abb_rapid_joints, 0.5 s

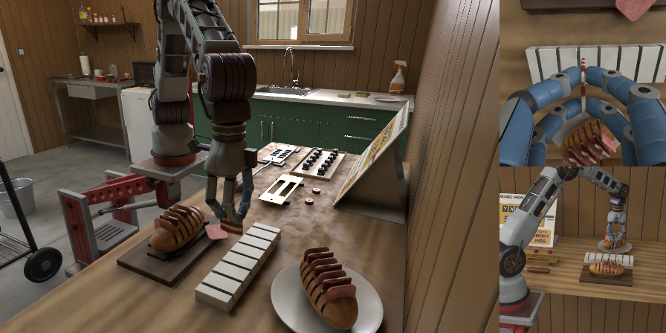R joints 40 37 84 0 59 -130, 766 -406 144, 0 0 -100, 0 100 0, 0, tips 18 -7 147, 18 9 147, -18 8 147, -18 -8 147. Torso joints 405. Camera 1030 -850 446, -42 83 -37, 89 45 1
MoveAbsJ [40.1,36.7,83.7,0.0,59.5,-130.1], vmax, fine, tool0;
g_MoveTo 0.0;
Set_thumb [18.4,-7.0,147.0];
Set_index [18.4,8.6,146.8];
Set_middle [-18.4,8.3,146.6];
Set_ring [-18.4,-7.7,146.5];
Set_torso [405.0];

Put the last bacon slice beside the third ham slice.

MoveAbsJ [41.8,29.7,94.4,0.0,56.0,-131.8], vmax, fine, tool0;
Set_thumb [18.4,1.0,143.5];
Set_index [18.4,-2.6,141.6];
Set_middle [-18.4,-1.8,142.3];
Set_ring [-18.4,1.6,142.5];
